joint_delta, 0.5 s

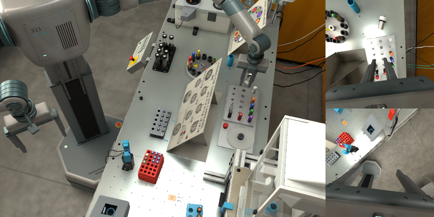R joints 109 41 -96 122 -74 88 -101, 493 -170 1304, 0 0 -100, 0 -100 0, 128. L joints 97 83 -119 75 -82 68 -52, 463 744 1068, 0 -1 -100, 67 74 -1, 29. Torso joints 940. Base. Camera 1128 -26 2254, -50 24 -83, 44 90 0

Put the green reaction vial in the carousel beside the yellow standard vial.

R501500500503500500502500 L370318493264648422411500 B500500500
